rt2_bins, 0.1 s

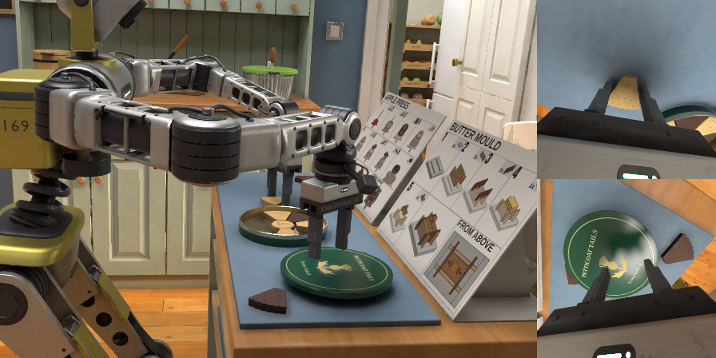R 478 -225 91, 0 0 -100, -77 -64 0, 60. L 444 246 32, 0 0 -100, 50 -86 0, 49. Base. Camera 274 -1185 471, 10 96 -26, 100 -9 5

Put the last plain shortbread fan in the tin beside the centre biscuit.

0 128 128 128 128 128 128 116 127 124 135 128 128 126 148 128 128 128
